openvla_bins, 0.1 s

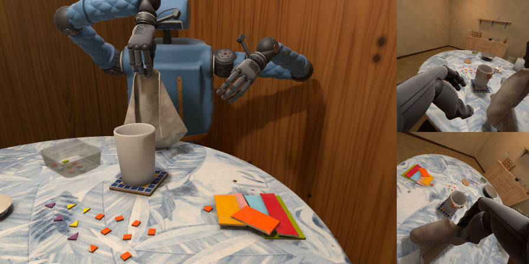R -154 -188 834, 3 89 46, -24 46 -86, 0, tips 15 35 124, 24 50 125, 6 51 125, -13 48 121. L 76 -128 849, -70 67 26, 6 -31 95, 50, tips 17 -14 124, 27 -80 125, 6 -80 125, -16 -80 121. Camera 1140, 0 -94 -33

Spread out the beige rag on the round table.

133 119 126 127 136 131 0 128 128 128 128 128 128 128 128 128 128 128 128 129 128 127 127 117 139 133 128 128 128 128 128 128 128 128 128 128 128 128
